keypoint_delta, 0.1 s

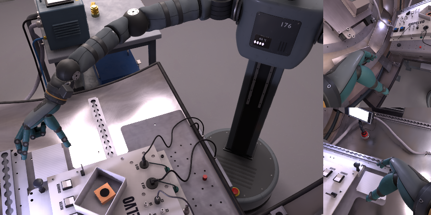R -312 764 512, 12 87 -47, -94 -5 -35, 96, tips 15 -10 123, 23 104 125, 6 104 125, -10 41 66, -22 39 60. L 397 505 481, 0 100 0, 41 0 91, 96, tips 15 12 123, 21 -106 124, 4 -106 125, -13 -107 122, -28 -104 102. Camera 830, 0 76 65, 100 0 0

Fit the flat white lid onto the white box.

R500505500t500500500i500500500m500500500r500500500l500500500 L500500500500500500499500500
